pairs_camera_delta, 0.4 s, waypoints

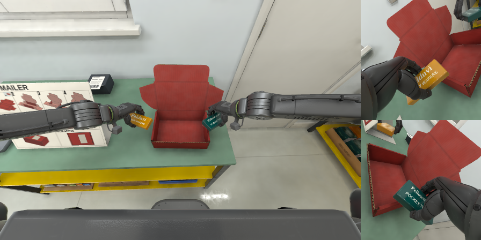R 147 -2 567, -8 55 83, -62 -68 39, 47, tips 12 8 104, 17 67 105, 4 68 105, -11 67 102, -23 63 92. L -177 -1 558, 18 48 86, -44 82 -37, 44, tips 13 -12 104, 18 -68 105, 3 -68 106, -10 -68 102, -22 -63 92. Base. Head 0 54. Camera 1362, 0 -58 -81

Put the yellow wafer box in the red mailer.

R: position x=-58 y=-4 z=+14 rotation rx=-0.8 ry=-12.0 rz=-25.4 grip=-15 thumb thumb_x=+0 thumb_y=+24 thumb_z=-4 index index_x=+0 index_y=-13 index_z=-2 middle middle_x=+0 middle_y=-7 middle_z=-1 ring ring_x=+0 ring_y=-4 ring_z=-1 little little_x=+0 little_y=-1 little_z=+0 | L: position x=+0 y=+0 z=-1 rotation rx=+0.1 ry=+0.1 rz=+0.0 grip=-15 thumb thumb_x=+0 thumb_y=-23 thumb_z=-5 index index_x=+0 index_y=+13 index_z=-2 middle middle_x=+1 middle_y=+7 middle_z=-1 ring ring_x=+0 ring_y=+3 ring_z=+0 little little_x=+0 little_y=+0 little_z=+0 | base forward=+0 left=+0 turn_left=+0.0 | head pan=-0.1 tilt=+0.0
